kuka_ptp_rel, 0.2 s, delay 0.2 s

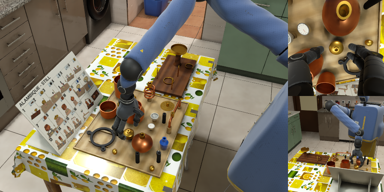R joints 113 -6 -119 100 -56 17 102, 630 228 56, 0 0 -100, -6 100 0, 73, tips 0 -49 177, 15 47 178, -15 47 178. Torso joints 579. Base. Camera -27 792 1046, 52 -53 -67, -71 -71 0

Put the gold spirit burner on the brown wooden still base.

PTP_REL {A1 -0.64, A2 -0.18, A3 -0.31, A4 -0.27, A5 0.12, A6 -0.53, A7 -0.12}
GRIP(73.7)
